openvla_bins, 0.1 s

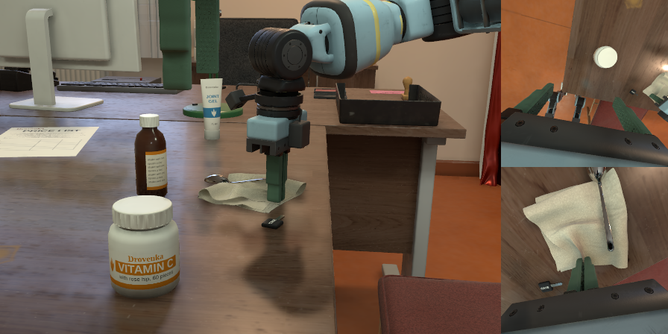R 39 39 869, -1 96 28, 47 -24 85, 2. L -48 -85 486, -1 96 26, 11 -26 96, 110. Camera 283, 1 -96 -26

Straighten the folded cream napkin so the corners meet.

127 129 127 128 128 128 31 128 128 128 128 128 128 255
